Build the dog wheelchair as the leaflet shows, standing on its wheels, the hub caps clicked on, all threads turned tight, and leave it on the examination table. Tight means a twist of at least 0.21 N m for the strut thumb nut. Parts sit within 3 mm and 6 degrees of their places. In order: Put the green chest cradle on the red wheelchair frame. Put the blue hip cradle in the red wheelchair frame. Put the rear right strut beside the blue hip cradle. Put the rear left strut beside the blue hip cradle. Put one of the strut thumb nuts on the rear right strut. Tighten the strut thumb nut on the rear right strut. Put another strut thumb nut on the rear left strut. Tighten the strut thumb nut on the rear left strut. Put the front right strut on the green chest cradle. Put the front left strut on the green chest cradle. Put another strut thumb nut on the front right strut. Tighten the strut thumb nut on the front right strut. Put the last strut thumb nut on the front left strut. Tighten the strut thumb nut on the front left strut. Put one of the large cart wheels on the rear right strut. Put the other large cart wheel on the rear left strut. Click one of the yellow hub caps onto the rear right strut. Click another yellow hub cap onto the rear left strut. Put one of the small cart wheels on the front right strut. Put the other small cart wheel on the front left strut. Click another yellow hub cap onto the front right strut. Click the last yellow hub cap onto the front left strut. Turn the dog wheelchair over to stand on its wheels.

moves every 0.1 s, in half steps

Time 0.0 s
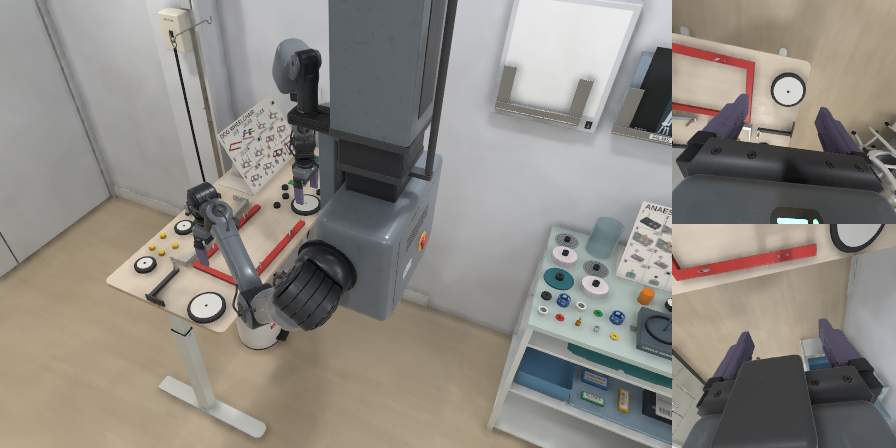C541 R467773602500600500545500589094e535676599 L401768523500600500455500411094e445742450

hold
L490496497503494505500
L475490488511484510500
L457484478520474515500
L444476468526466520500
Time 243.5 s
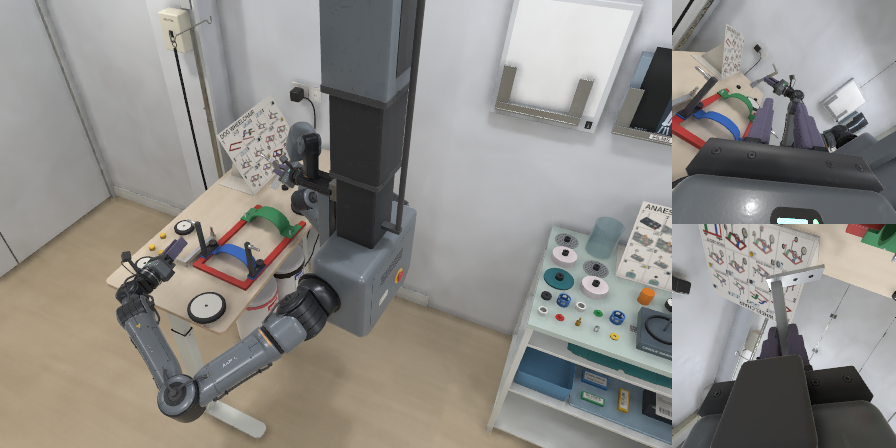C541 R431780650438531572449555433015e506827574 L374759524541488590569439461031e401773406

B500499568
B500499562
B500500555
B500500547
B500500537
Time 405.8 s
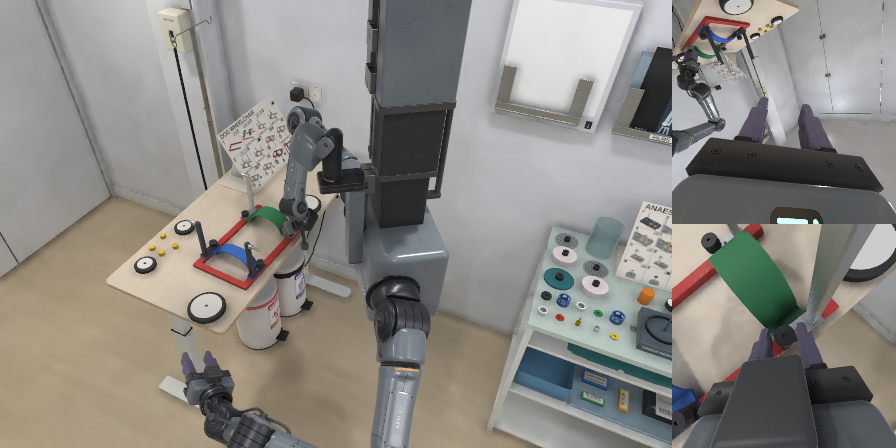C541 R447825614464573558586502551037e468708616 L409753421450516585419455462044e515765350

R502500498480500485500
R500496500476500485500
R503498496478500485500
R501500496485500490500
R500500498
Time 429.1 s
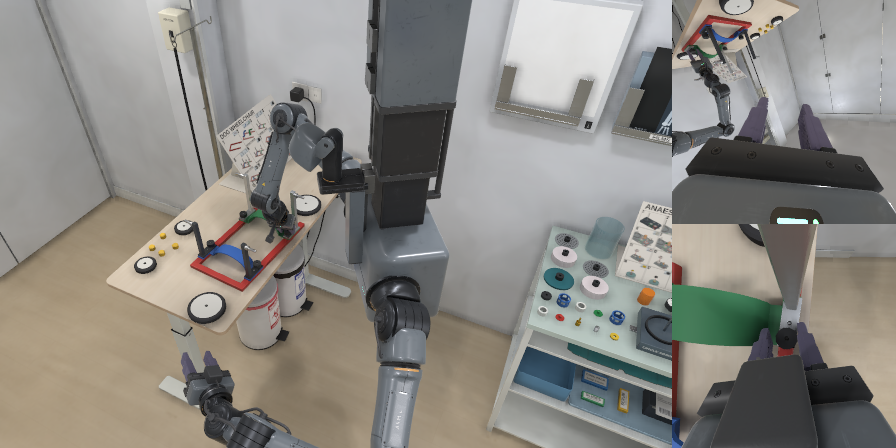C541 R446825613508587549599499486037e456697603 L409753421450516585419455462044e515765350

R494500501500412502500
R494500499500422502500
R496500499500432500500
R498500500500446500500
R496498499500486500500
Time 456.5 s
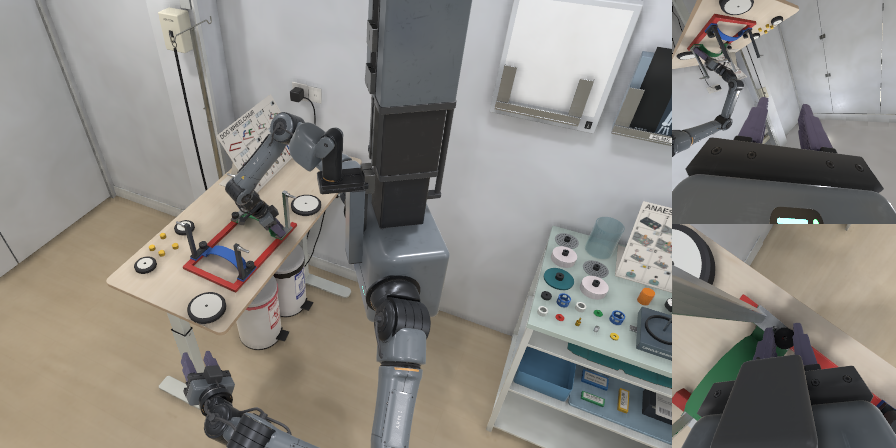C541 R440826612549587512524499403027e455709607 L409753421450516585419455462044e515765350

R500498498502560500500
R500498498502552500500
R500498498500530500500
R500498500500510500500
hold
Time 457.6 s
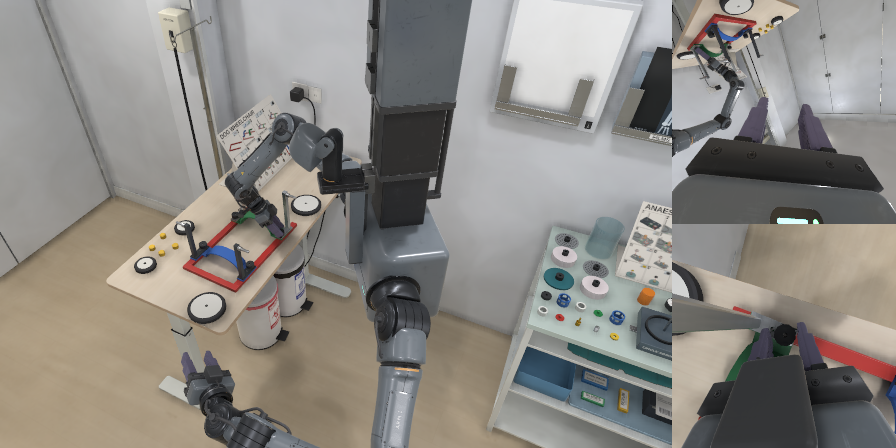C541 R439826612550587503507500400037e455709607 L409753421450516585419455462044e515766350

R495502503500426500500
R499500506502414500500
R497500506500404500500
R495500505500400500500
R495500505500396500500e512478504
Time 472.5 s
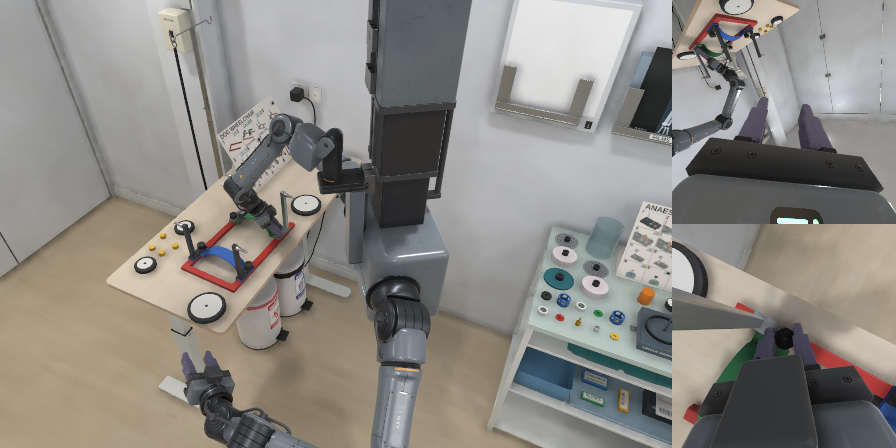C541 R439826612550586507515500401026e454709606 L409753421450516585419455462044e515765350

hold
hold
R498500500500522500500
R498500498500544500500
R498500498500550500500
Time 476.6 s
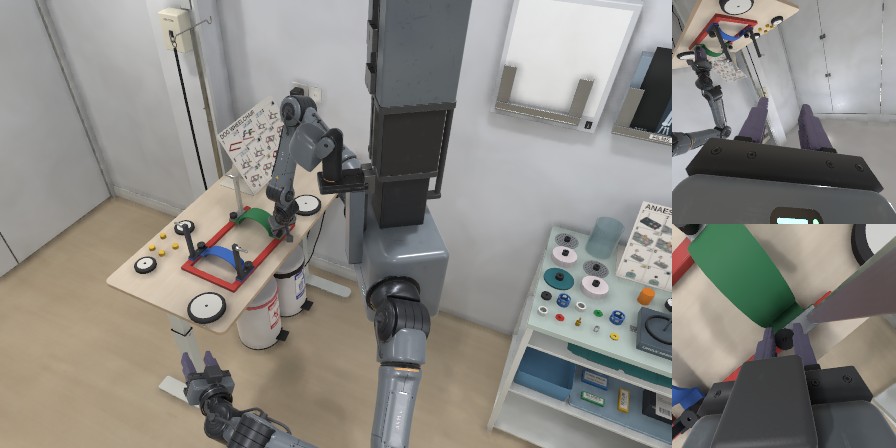C541 R436826613475587543586500551027e464693608 L409753421450516585419455462044e515766350

R502500500500534500500
R502500500500548500500
R502500500500556500500
R502500500500558500500
R502500500500558500500
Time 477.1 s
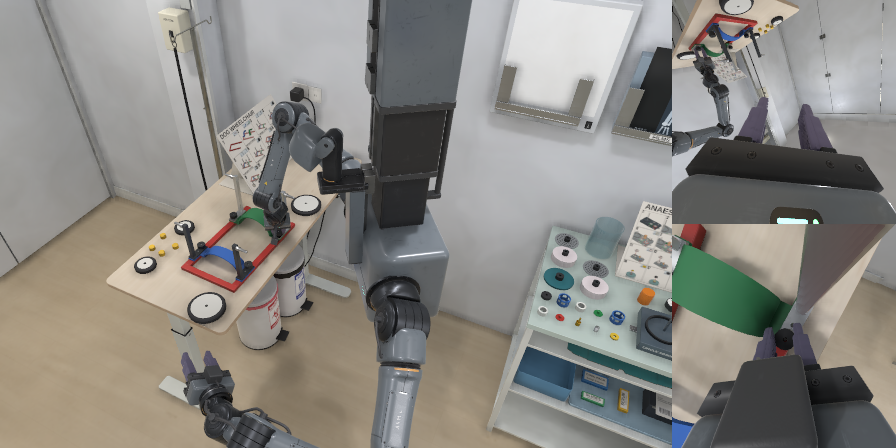C541 R437826613496587550600500508027e457697604 L409753421450516585419455462044e515766350

R502500498500550500500
R500500498500540500500
R500500500500524500500
hold
R498500500
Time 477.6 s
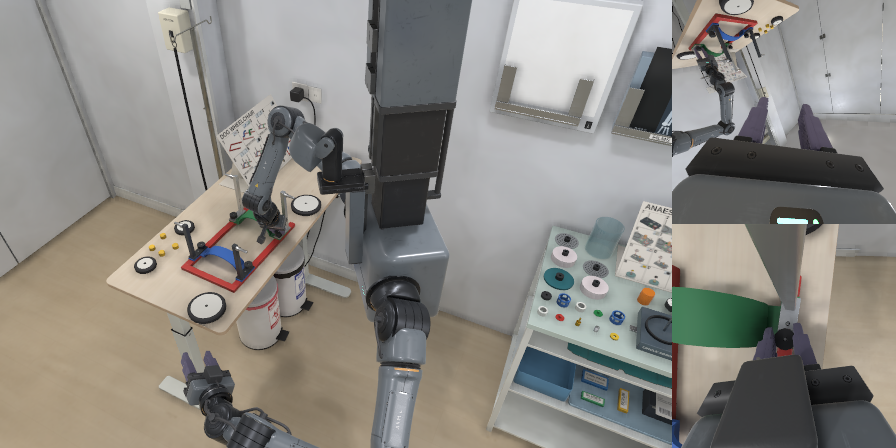C541 R437826613511587549598500478027e454700602 L409753421450516585419455462044e515766350

hold
R498500500500502500500
R498500500500516500500
R500500498500532500500
R500500498500546500500
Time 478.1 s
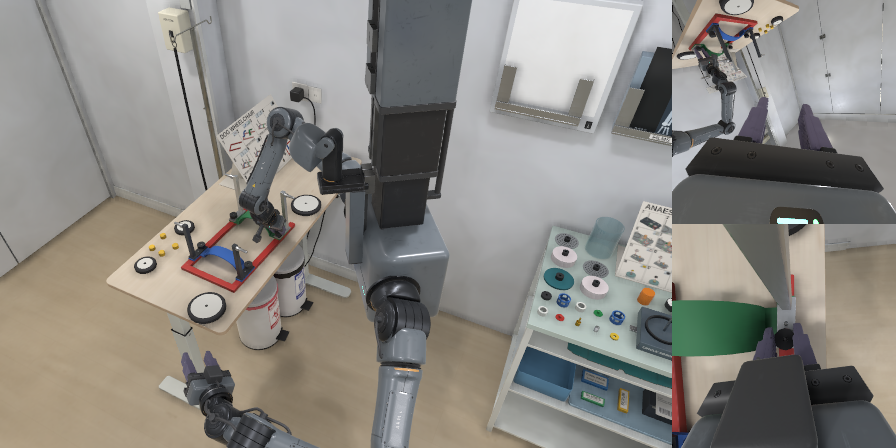C541 R438826613519587546592500462027e453701602 L409753421450516585419455462044e515766350

R500500498500556500500
R500500498500558500500
R500500498500558500500
R500500498500550500500
R500500498500540500500
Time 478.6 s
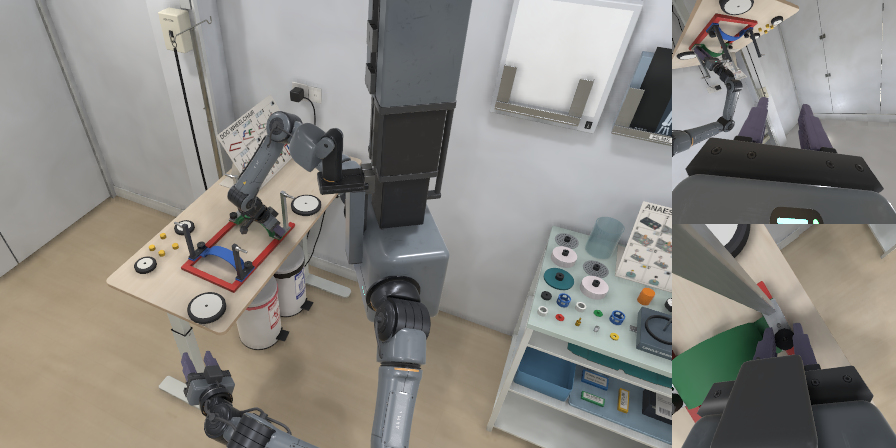C541 R438826613540586531562500422027e452705603 L409753421450516585419455462044e515766350

R498500500500524500500
R498500500
hold
hold
R498500500500516502500
R498500498500534502500
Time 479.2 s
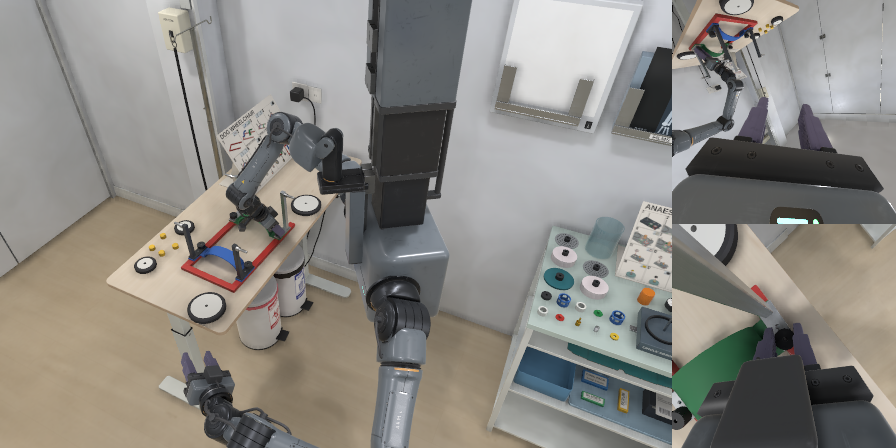C541 R438826612543586526552500415027e453707604 L409753421450516585419455462044e515766350

R498500498500546500500
R498500498500554502500
R498500498500558502500e509508511
R498500498500558500500
R498500498500550500500
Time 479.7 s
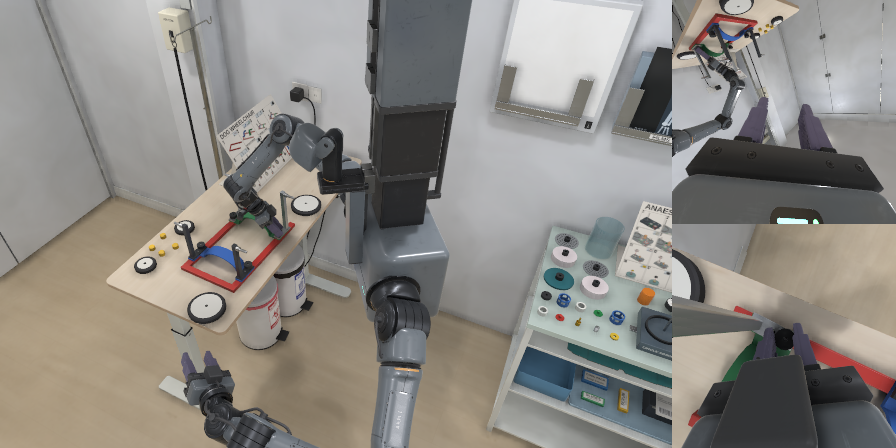C541 R439826611550586502504499400027e455710607 L409753421450516585419455462044e515765350

R498500498502540502500
R498500500502524500500
hold
hold
R498498502500500500510
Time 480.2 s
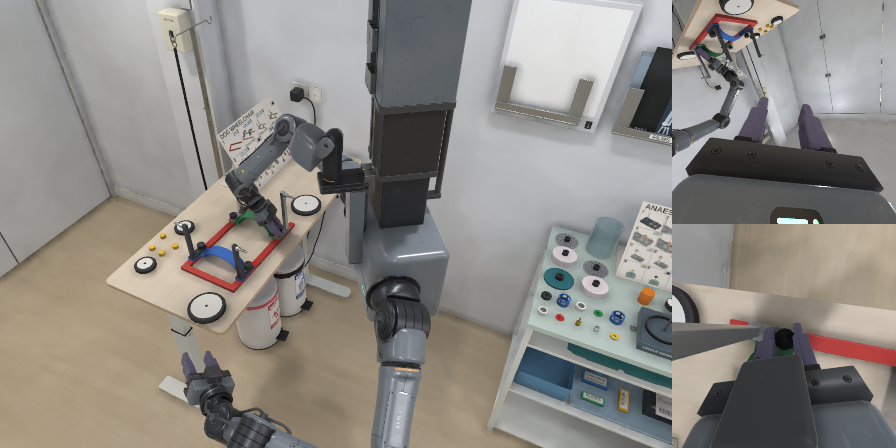C541 R439826611550586492485499401027e457712610 L409753421450516585419455462044e515765350

hold
hold
R500500500
hold
hold
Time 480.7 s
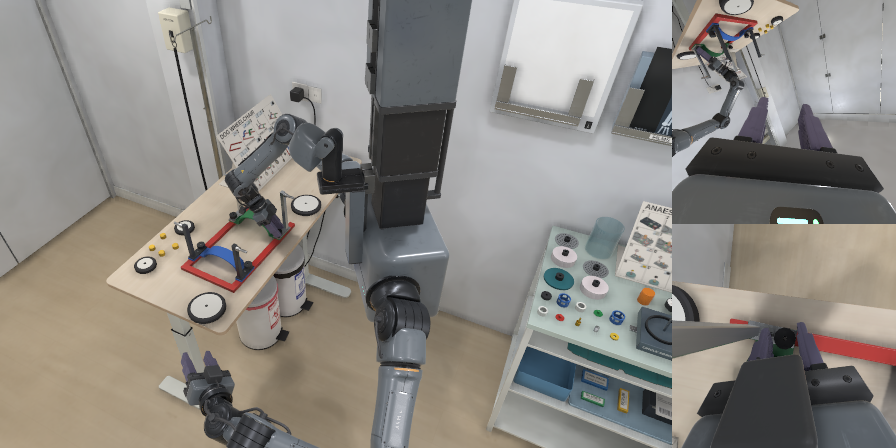C541 R438826611550587492485500401037e457712609 L409753421450516585419455462044e515765350

hold
hold
R502500502500474500500
R501500504500446500500
R498500502500432500500
R497500504500424500500
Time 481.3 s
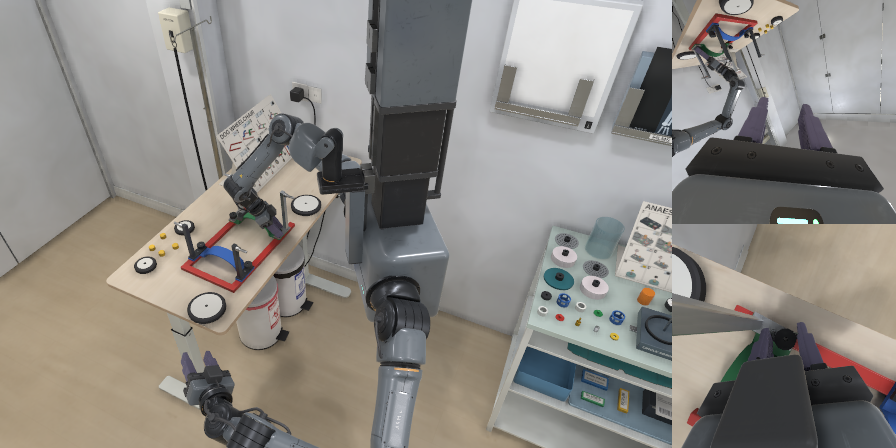C541 R438826612549587509518499402037e453708605 L409753421450516585419455462044e515765350

R497498506500414500500
R497500506500404502500
R495500503500396502500
R495500503500394500500e507474495
R494500503500396500500e518482513
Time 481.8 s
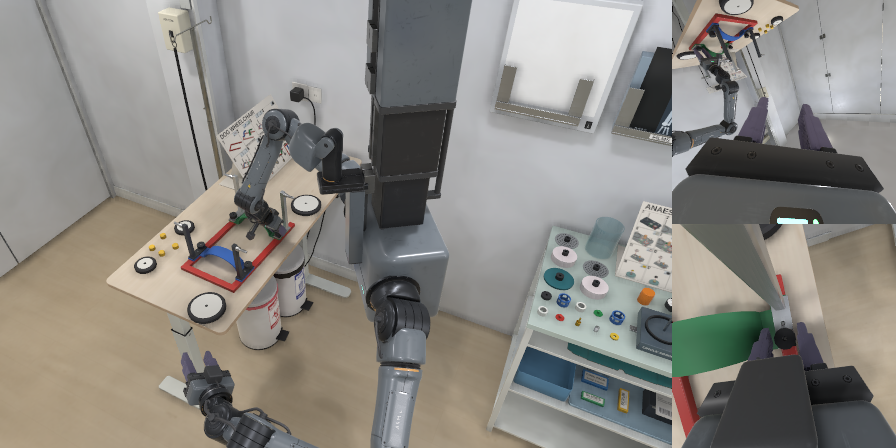C541 R437826613522587545590500457037e451699599 L409753421450516585419455462044e515766350

R494500503500402500500
R494498501500410500500
R496500499500420502463
R496500499500430502500
R496500499502442500500
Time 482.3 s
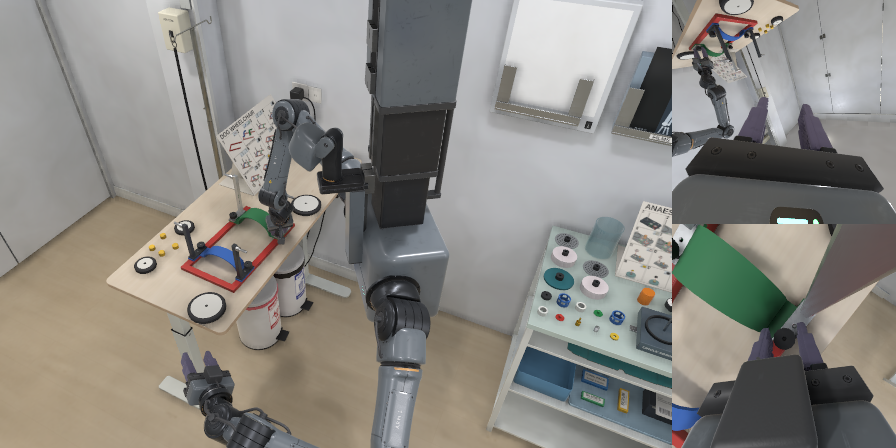C541 R436826613482587546593500537037e459694604 L409753421450516585419455462044e515765350

R498500498500466500500
R498500498500488500500
R500500500
hold
hold
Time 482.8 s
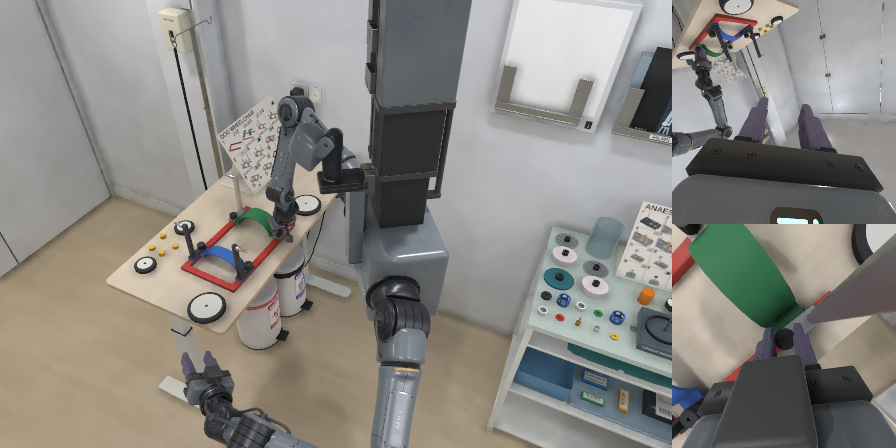C541 R436826613475586543586500551027e462693606 L409753421450516585419455462044e515765350

hold
hold
R502500500500518500500
R502500500500534500500
R502500500500546500500
R502500500500554500500
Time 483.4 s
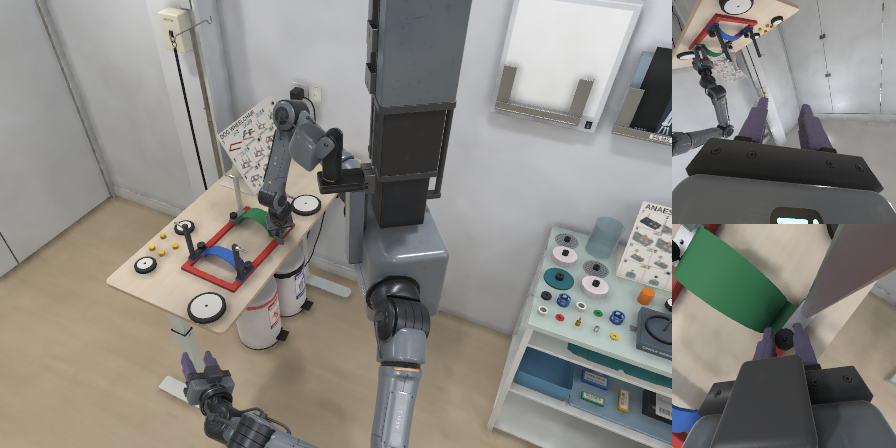C541 R436826613488586549597500525027e458695604 L409753421450516585419455462044e515765350

R502500500500558500500
R502500500500558500500
R502500500500550500500
R502500500500540500500
R500500500500522500500
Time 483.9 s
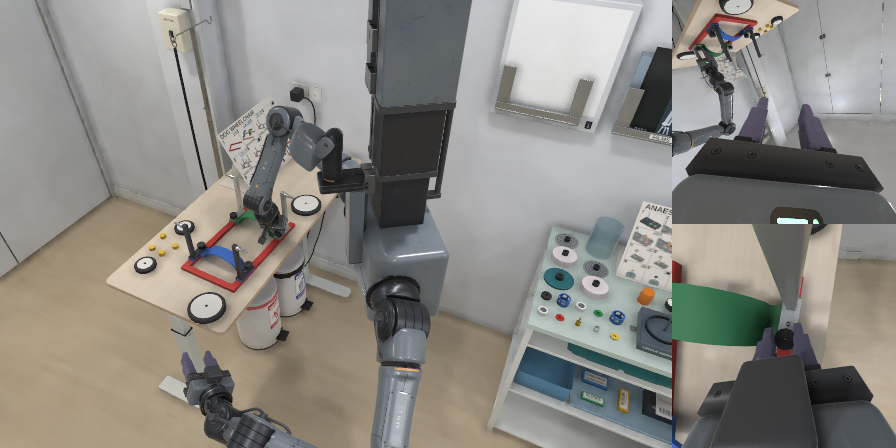C541 R437826613511586549598500479027e453699601 L409753421450516585419455462044e515765350

hold
hold
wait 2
R500500500500518500500
R500500500500536500500
R500500498500546500500
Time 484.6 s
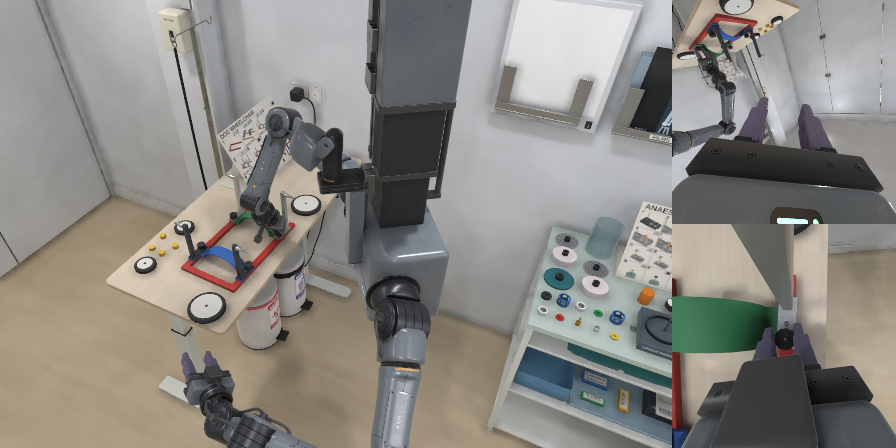C541 R438826613518586547594500466027e452700601 L409753421450516585419455462044e515765350

R500500498500554502500
R500500498500560502500
R500500498500558502500
R500500498500550502500
R500500498500542502500
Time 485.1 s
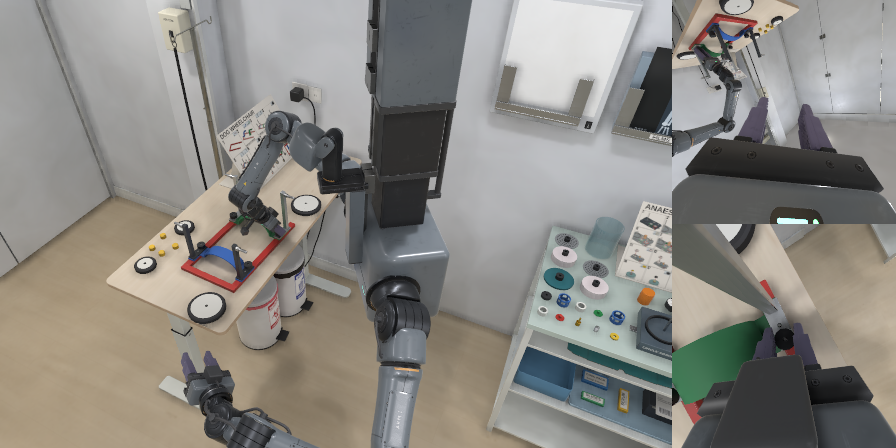C541 R438826612538586533566500424027e452704602 L409753421450516585419455462044e515765350

R498500500500526502500
hold
hold
R498500500500518500500
R498500500500536500500
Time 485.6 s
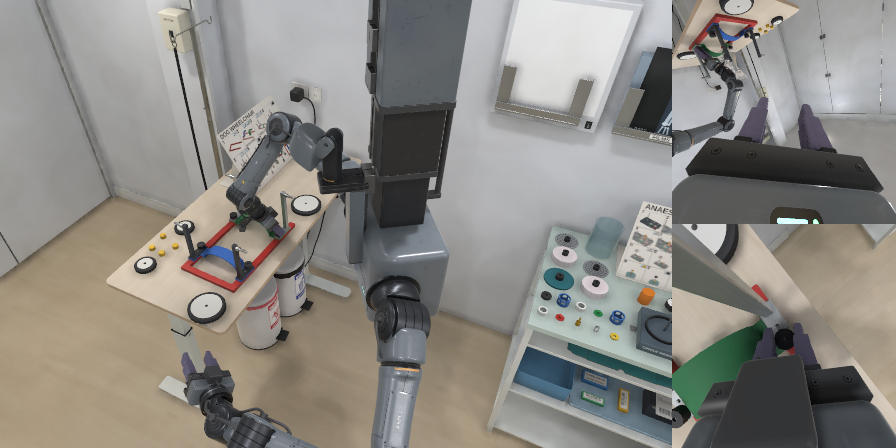C541 R438826612543586527553500415027e452706603 L409753421450516585419455462044e515765350

R498500498500550502500
R498500498500558502500
R498500498500562500500
R498500498502562500500e514510516
R500500500502554502500
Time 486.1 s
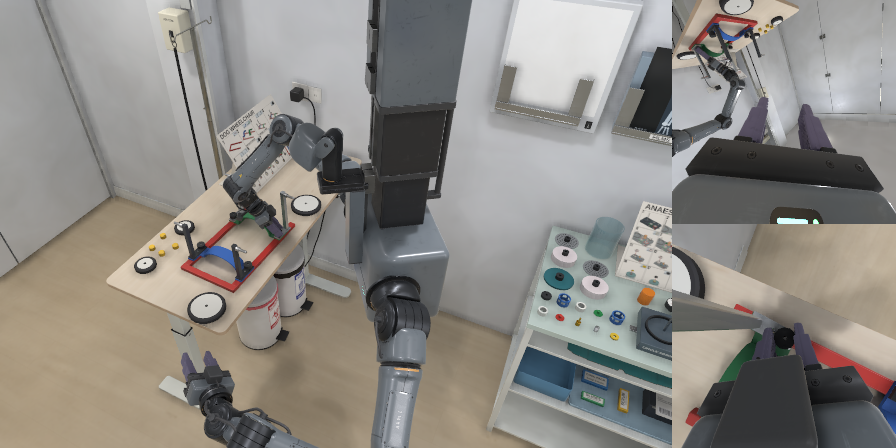C541 R438826611550586502506499400029e455710607 L409753421450516585419455462044e515765350

R500500500502544500500
R500500500500526500500
R500500502500510500500
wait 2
R500500502500500500510
R500500502500500500509
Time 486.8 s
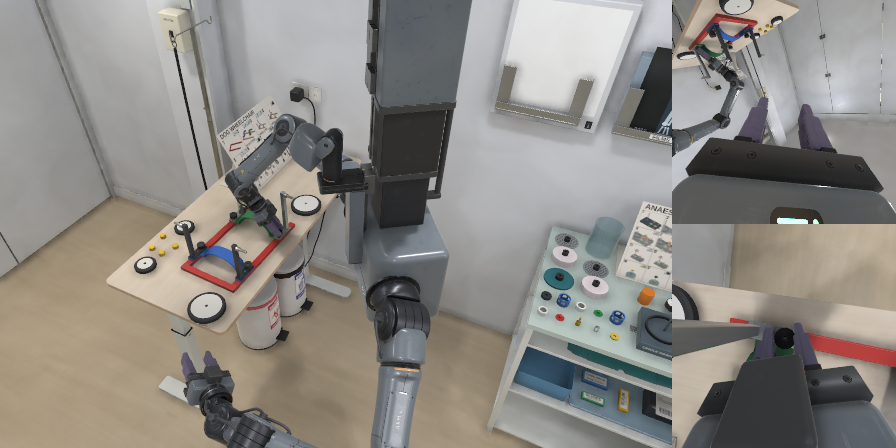C541 R438826611550587492486499401028e457711609 L409753421450516585419455462044e515765350

hold
hold
hold
hold
hold
hold
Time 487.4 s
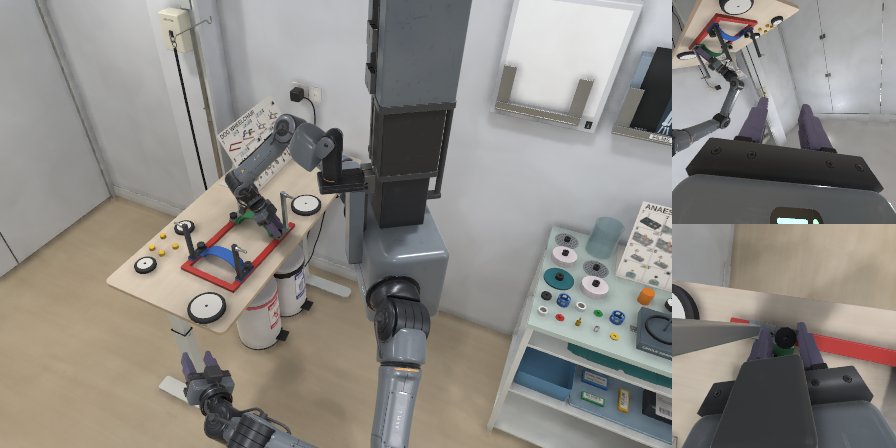C541 R438826611550587492486500401037e457711609 L409753421450516585419455462044e515765350

R500500500500476500500
R502502500500448500500
R500502500500428500500
R500500502500418500463
R497498504500424500500
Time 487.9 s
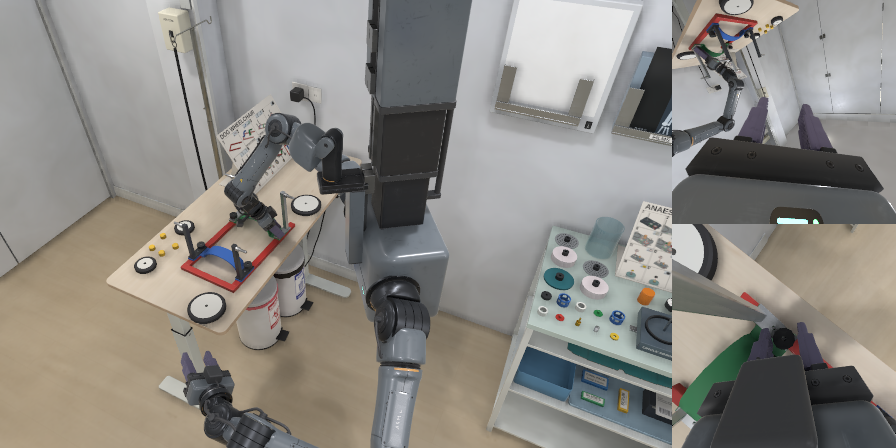C541 R438826611546587521542499409037e452706602 L409753421450516585419455462044e515765350

R497500504500440500500
R498500502500466502500
hold
hold
hold
hold
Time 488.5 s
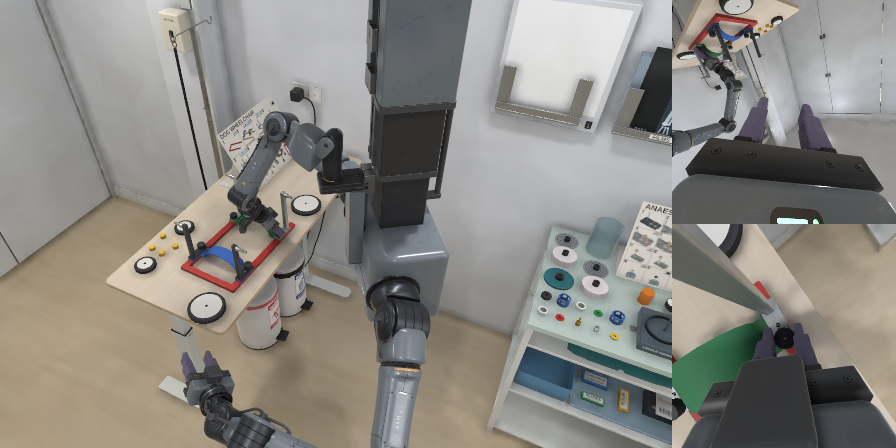C541 R438826612540587530560500420028e450703600 L409753421450516585419455462044e515765350

R500500500500514500500
R500500498500530500500
R502500498500536500500
R502500500500534500500
R502500500500520498500
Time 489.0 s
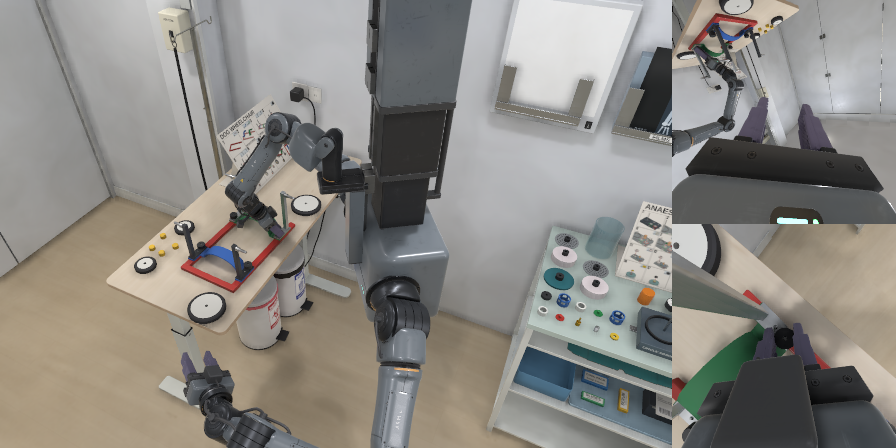C541 R438826612546587519539499408027e452705602 L409753421450516585419455462044e515765350

hold
R500500500502504500500
hold
hold
R500500500500504500510
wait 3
